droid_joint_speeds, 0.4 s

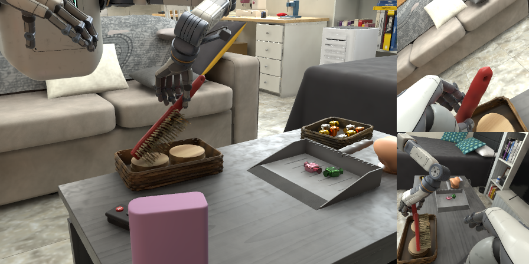R joints 74 52 -56 110 -68 71 -173, 370 -53 362, -36 31 -88, 56 83 6, 96, tips 15 -12 123, 21 106 124, 4 106 125, -13 107 122, -28 104 102. L joints 85 61 -104 114 -71 100 56, 261 251 179, -2 9 -100, 100 3 -2, 17, tips 16 -34 123, 22 -66 123, 5 -65 123, -12 -79 122, -28 -81 109. Torso joints 360. Camera 1114 -206 427, -81 48 -32, 51 86 -1

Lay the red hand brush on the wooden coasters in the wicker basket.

[0.00, 0.00, 0.00, 0.00, 0.00, 0.00, 0.00, 0.00, 0.000, 0.000, 0.000, 0.000, 0.000, 0.000, 0.000, 0.000, 0.000, 0.000, 0.000, 0.000, 0.000, 0.000, 0.000, -0.30, 0.36, 0.01, -0.41, 0.04, -0.29, -1.13, 0.98, 0.000, 0.000, 0.000, 0.000, 0.000, 0.000, 0.000, 0.000, 0.000, 0.000, 0.000, 0.000, 0.000, 0.000, 0.000, 0.000]
